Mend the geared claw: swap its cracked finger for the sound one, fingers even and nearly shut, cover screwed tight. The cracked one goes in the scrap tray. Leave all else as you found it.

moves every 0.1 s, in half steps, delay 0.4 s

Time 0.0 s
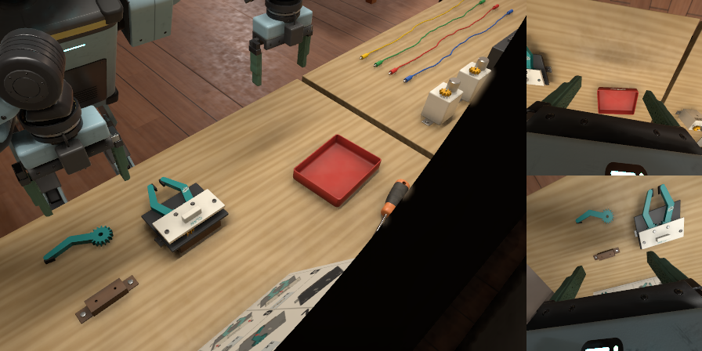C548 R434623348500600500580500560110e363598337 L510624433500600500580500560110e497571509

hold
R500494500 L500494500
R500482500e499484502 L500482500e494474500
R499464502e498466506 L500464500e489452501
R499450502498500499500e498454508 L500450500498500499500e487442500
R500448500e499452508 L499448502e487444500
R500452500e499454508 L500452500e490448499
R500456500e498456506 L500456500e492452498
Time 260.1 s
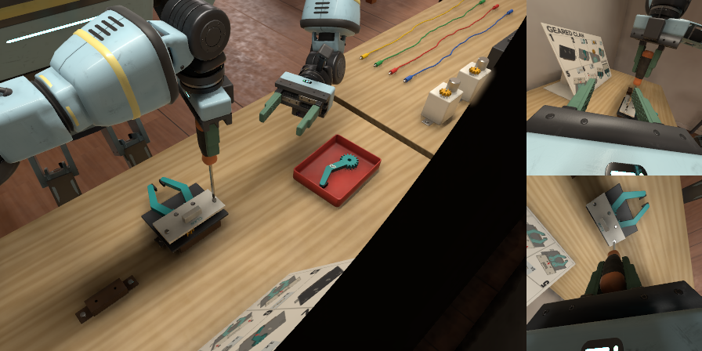C548 R478624376500600500453500588029e418578328 L509624392453500412412500547066e533561484

R499504502
R501506503
R501508503
R499508502
R500506500
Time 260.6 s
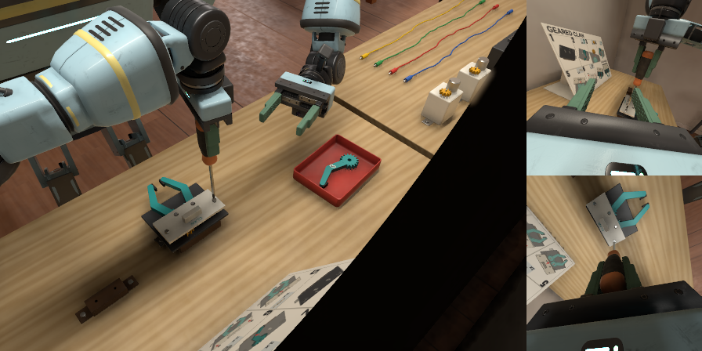C548 R478624376500600500453500588029e418578328 L509624392453500412412500547066e533561484

R500506500
R500508500
hold
hold
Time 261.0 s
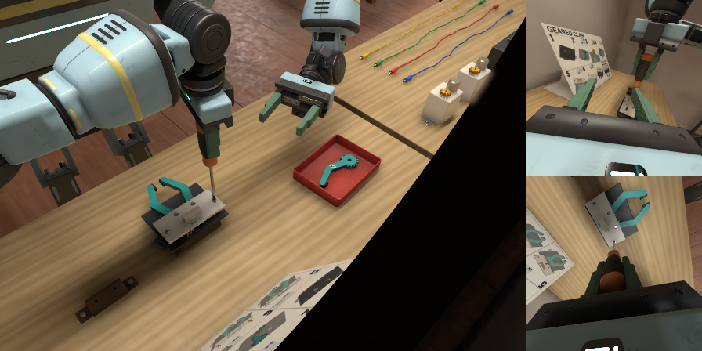C548 R478625376500600500453500588029e418579328 L509624392453500412412500547066e533561484

R500508500500522500500
R500508500500546500500
R501508496502574501500
R501508496502594501500
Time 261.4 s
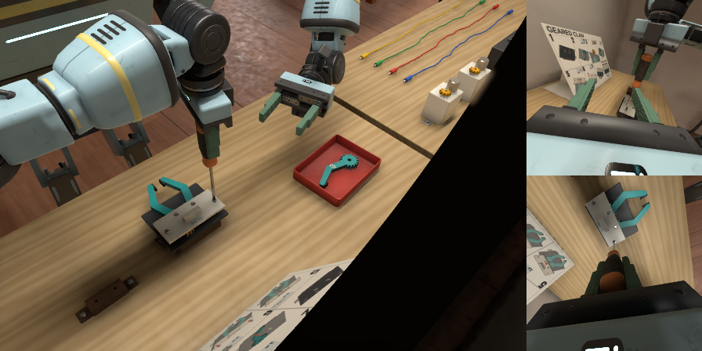C548 R478626376500600500453500588029e418579328 L509624392453500412412500547066e533561484

R500508500500604500500
R501508498500608500500
R500508500500608500500
R500508500500606500500
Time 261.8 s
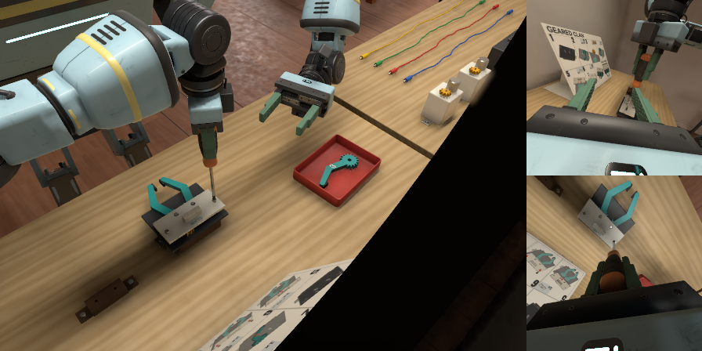C548 R478626376500600500492500600029e418579328 L509624392453500412412500547066e533561484

R498508499500606500500e497494497
R496508499501608498500
R498508499500606500500
R499508497502606501500
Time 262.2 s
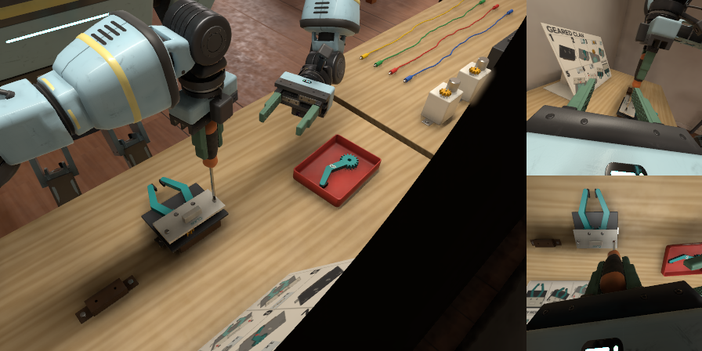C548 R478626376500600500564500576029e418578328 L509624392453500412412500547066e533561484

R499508497502608501500
R497508501500608500500
R497508501500608500500
R497508501500608500500
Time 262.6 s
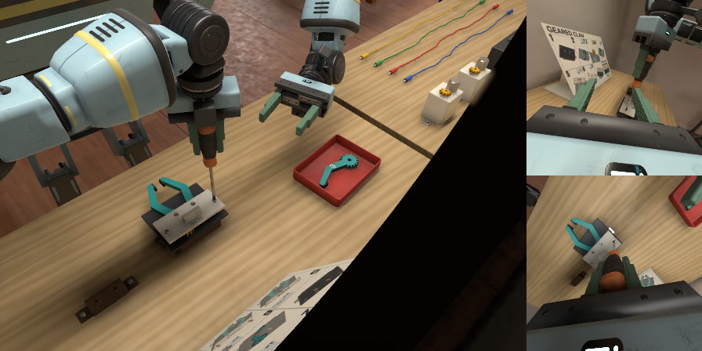C548 R478626376501600500600500509029e418577327 L509624392453500412412500547066e533561484

R498508499502608501500
R500508500502606501500
R499508502500606500500
R501508503500606500500
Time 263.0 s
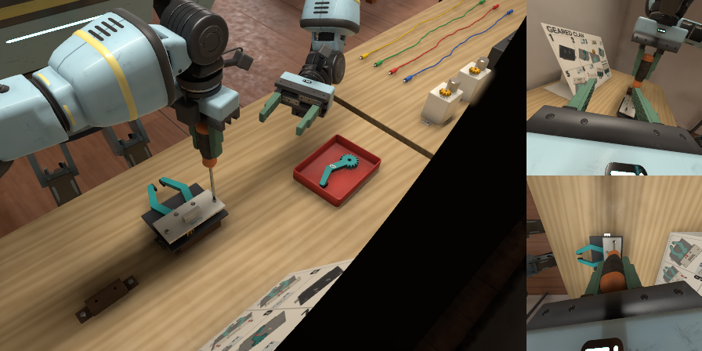C548 R477626376501600499583499444029e418576327 L509624392453500412412500547066e533561484

R502508501500608500500
R503508499502608501500
R502508501500608500500
R502508501500604500500
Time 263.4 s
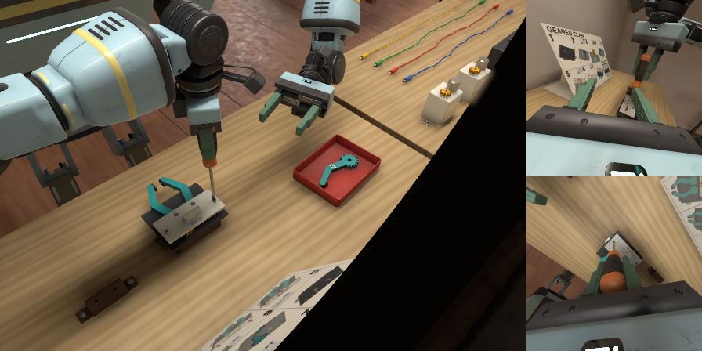C548 R477626376500600499509499400029e417575327 L509624392453500412412500547066e533561484

R500508500501586498500
R500508500501562498500
R502508501500534500500
hold
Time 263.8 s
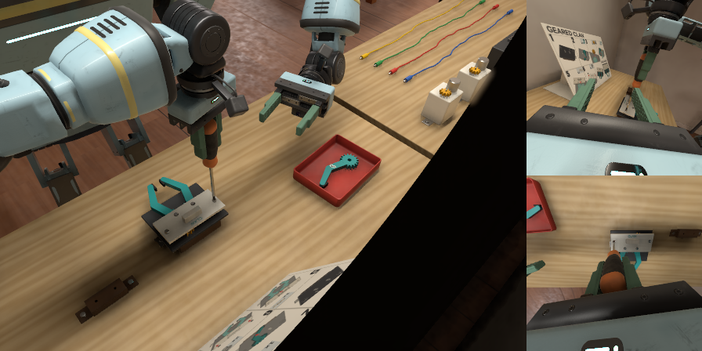C548 R478626376499600499436499423029e418575328 L509624392453500412412500547066e533561484

hold
hold
R501504498
R503500499
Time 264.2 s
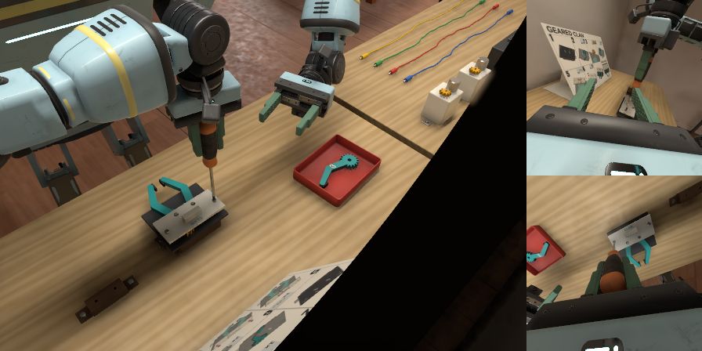C548 R478626376499600499412499453029e418574328 L509624392453500412412500547066e533561484

R502494501
R499490502
hold
hold
R500500500
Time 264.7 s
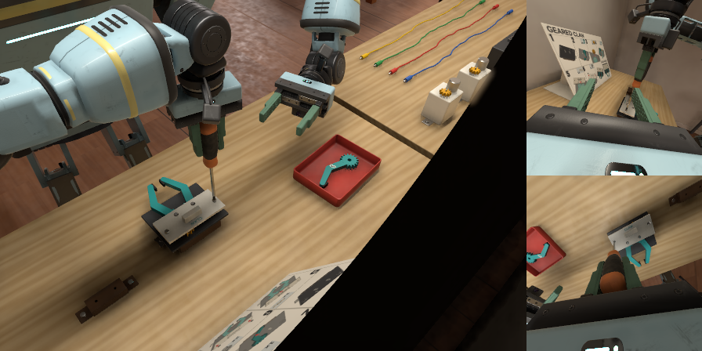C548 R478626376499600499412499453029e418574328 L509624392453500412412500547066e533561484

hold
R500500500500496500500
R500500500500478500500
R498500499500456500500
R498500499500428500500
R499500497500406500500
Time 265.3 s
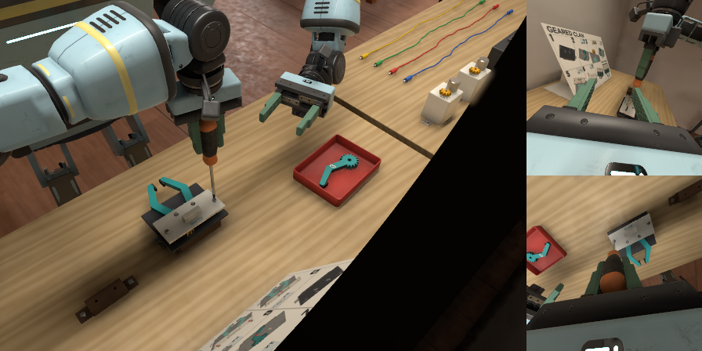C548 R478624376500600499412499453029e418573328 L509624391453500412412500547066e533561484

R499500497500398500500
R499498497500396500500
R499498497500396500500
R501500498500394500500
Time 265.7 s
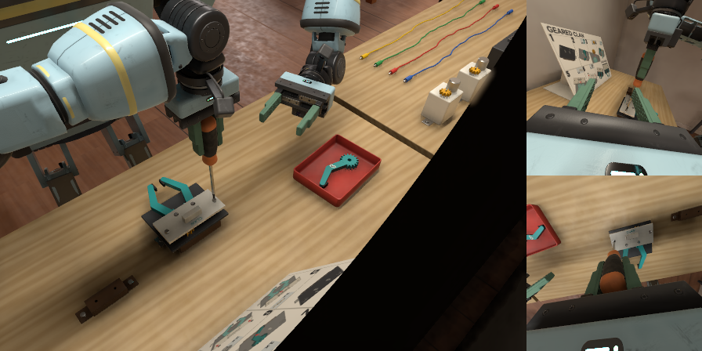C548 R477624376500600499431499427029e418574328 L509624392453500412412500547066e533561484

R501500498500394500500
R501498498500394500500
R498500499500394500500
R498500499500394500500
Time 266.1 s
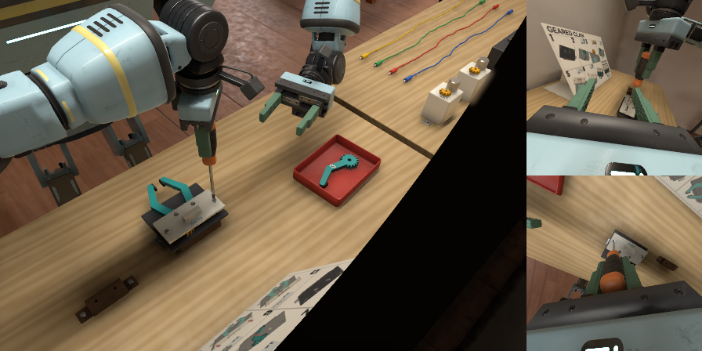C548 R477624376500600499501499400029e417575327 L509624392453500412412500547066e533561484

R502500501499394502500
R504500501499394502500
R502500501500396500500
R502498501500396500500
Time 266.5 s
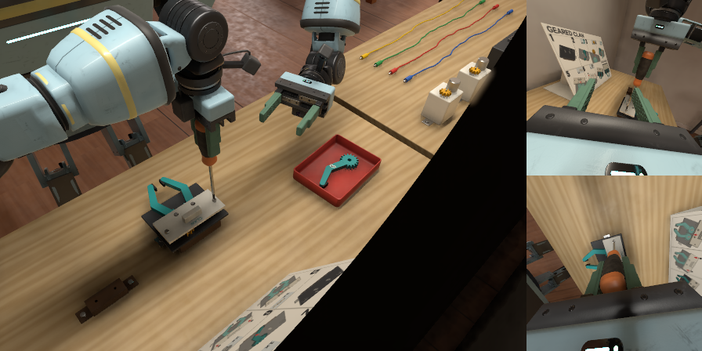C548 R477624376501600500572499430029e417576327 L509624392453500412412500547066e533561484

R502498501500394500500
R502500501500392500500
R500500500500394500500
R498500499500394500500
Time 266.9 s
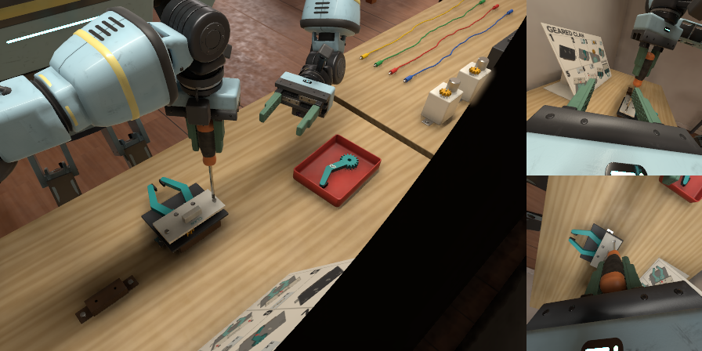C548 R477624376500600500600500501029e418577327 L509624392453500412412500547066e533561484

R502500501499394502500
R502500501499396502500
R499500502500396500500
R499500502500398500500
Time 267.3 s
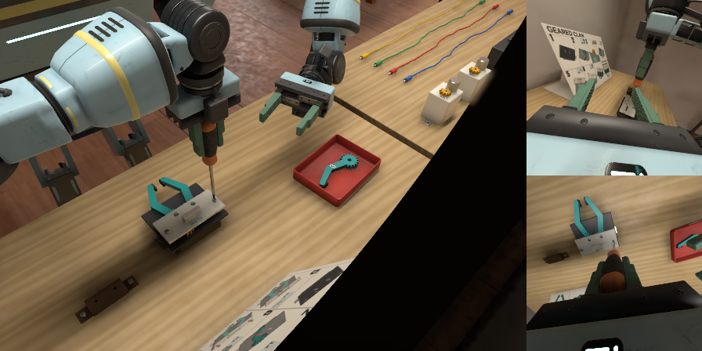C548 R478624376501600500570500572029e418578327 L509624392453500412412500547066e533561484

R500500500500416500500
R502500501500440500500
R502500501500468500500
hold
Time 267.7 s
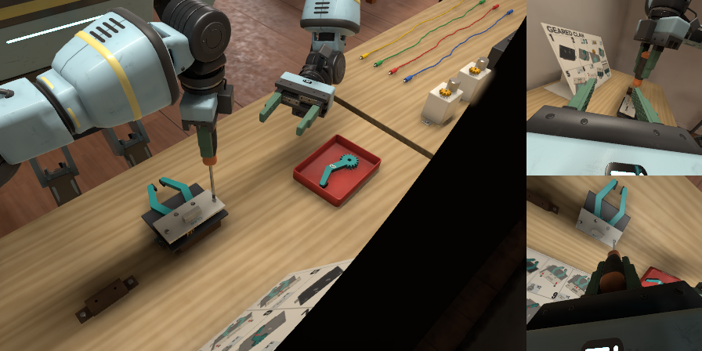C548 R478624376500600500509500600029e418578328 L509624392453500412412500547066e533561484

R500500500500498500500
hold
hold
hold
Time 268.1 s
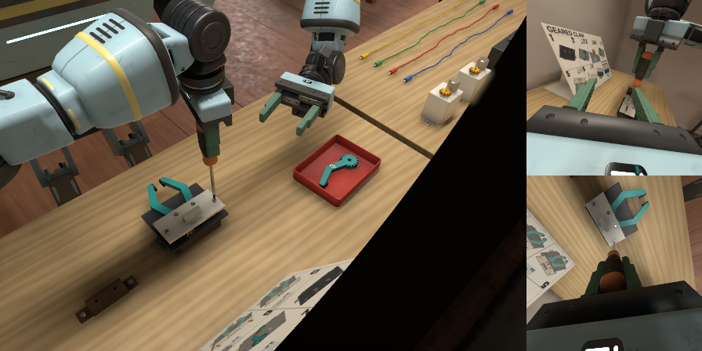C548 R478624376500600500454500589029e418579328 L509624392453500412412500547066e533561484

R498502499
R498504499
R498504499
R500504500
R500506500
R499506502
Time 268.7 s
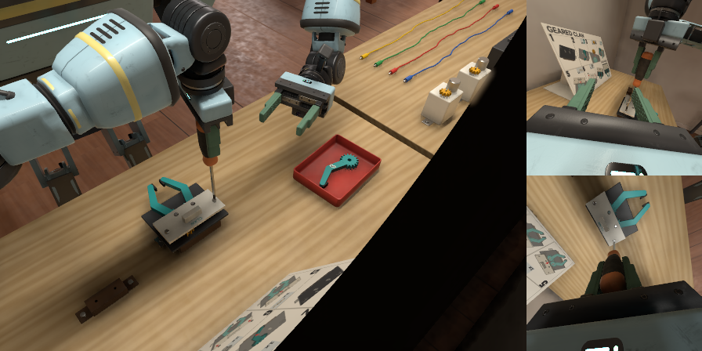C548 R478625376500600500453500588029e418579328 L509624392453500412412500547066e533561484

R497506501
hold
R500506500
hold
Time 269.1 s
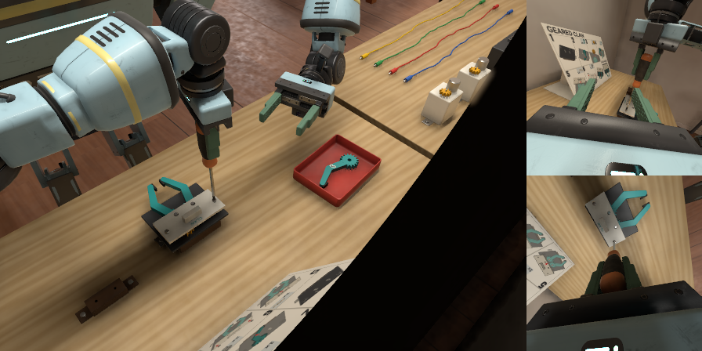C548 R478626376500600500453500588029e418579328 L509624392453500412412500547066e533561484

hold
R502506501499522502500
R500506500500546500500
R500506500500574500500
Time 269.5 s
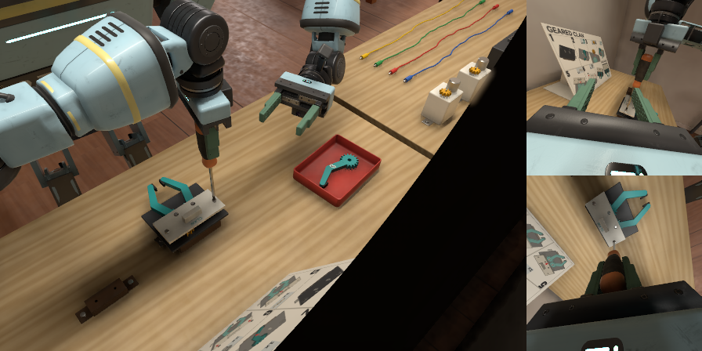C548 R477626376500600500453500588029e418579327 L509624392453500412412500547066e533561484

R501506496502596501500
R501506496502604501500
R499506497500606500500
R497506501498608499500
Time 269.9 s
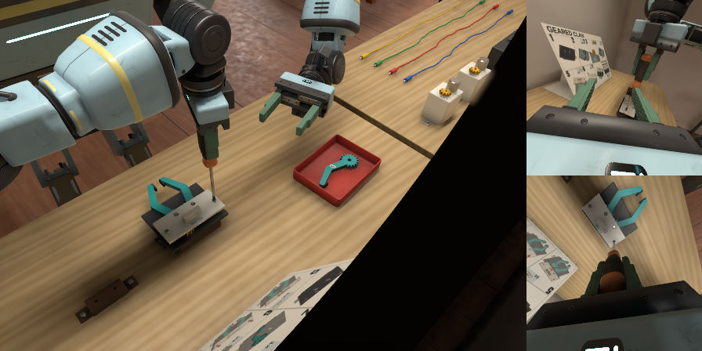C548 R478626376500600500468500595029e418579328 L509624392453500412412500547066e533561484

R498506499500608500500
R498506499500606500500
R498506499500608500500
R498504499500608500500
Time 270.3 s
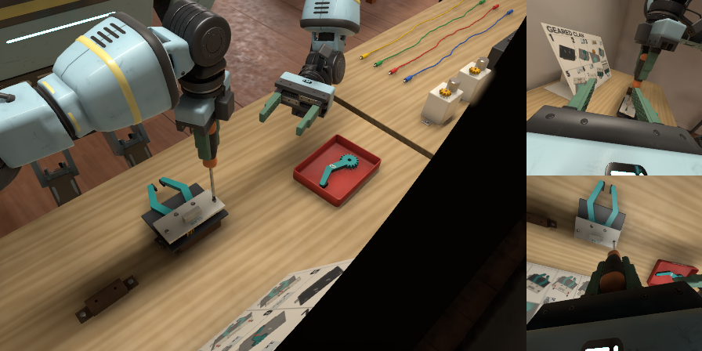C548 R478626376500600500539500592029e418579328 L509624392453500412412500547066e533561484

R497504495502606501500
R497504495502606501500
R500504500499608502500
R499504502497608501500
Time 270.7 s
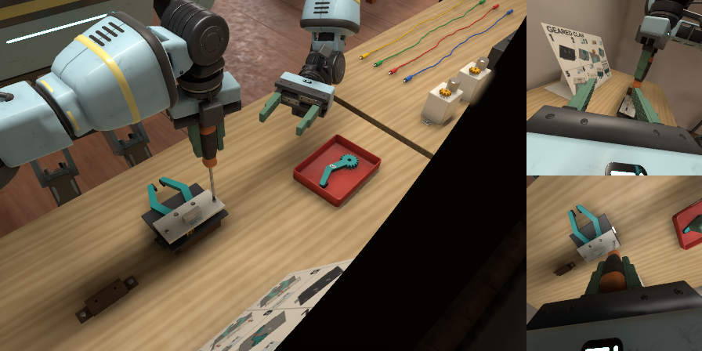C548 R477626376501600500593499537029e418579327 L509624392453500412412500547066e533561484

R499506502497606501500e500490500
R496504499500606500500
R496504499500608500500
R496504499500608500500
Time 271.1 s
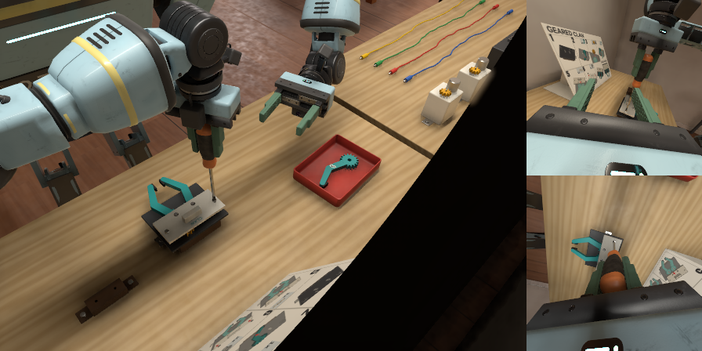C548 R477626375501600501592500460029e417579327 L509624392453500412412500547066e533561484

R499504502499606502500
R499504502499606502500
R499504502499608502500
R500504500499606502500
